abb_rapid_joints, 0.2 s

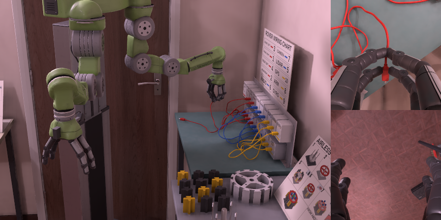R joints 63 6 87 23 111 158 44, 296 -617 297, 0 0 -100, 100 7 0, 126, tips 18 -74 147, 18 74 147, -18 74 147, -18 -74 147. L joints 56 -4 67 37 44 -125 -26, 342 581 128, 0 0 -100, -97 24 0, 0, tips 18 5 145, 18 -3 145, -18 -12 146, -18 11 146. Torso joints 822. Base. Camera 1062 -1501 918, -41 83 -37, 89 45 1
T_ROB_R: MoveAbsJ [62.9,5.7,87.3,23.4,111.0,158.3,44.0], vmax, fine, tool0;
T_ROB_R: g_MoveTo 126.1;
T_ROB_R: Set_thumb [18.4,-73.9,146.7];
T_ROB_R: Set_index [18.4,73.7,146.7];
T_ROB_R: Set_middle [-18.4,73.7,146.7];
T_ROB_R: Set_ring [-18.4,-73.7,146.7];
T_ROB_L: MoveAbsJ [55.8,-3.6,67.4,36.9,44.0,-125.4,-25.7], vmax, fine, tool0;
T_ROB_L: g_MoveTo 0.0;
T_ROB_L: Set_thumb [18.4,4.6,145.1];
T_ROB_L: Set_index [18.4,-3.4,144.8];
T_ROB_L: Set_middle [-18.4,-11.6,146.1];
T_ROB_L: Set_ring [-18.4,11.4,145.9];
Set_torso [822.0];
Set_base [0.0,0.0,0.0];

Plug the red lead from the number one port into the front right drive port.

T_ROB_R: Set_thumb [18.4,-73.8,146.7];
T_ROB_R: Set_index [18.4,73.6,146.7];
T_ROB_R: Set_middle [-18.4,73.6,146.7];
T_ROB_R: Set_ring [-18.4,-73.6,146.7];
T_ROB_L: MoveAbsJ [55.3,-1.6,66.5,37.1,45.2,-126.8,-33.4], vmax, fine, tool0;
T_ROB_L: Set_thumb [18.3,-21.5,126.8];
T_ROB_L: Set_index [18.4,33.2,116.9];
T_ROB_L: Set_middle [-18.4,29.7,117.4];
T_ROB_L: Set_ring [-18.4,-29.5,117.2];
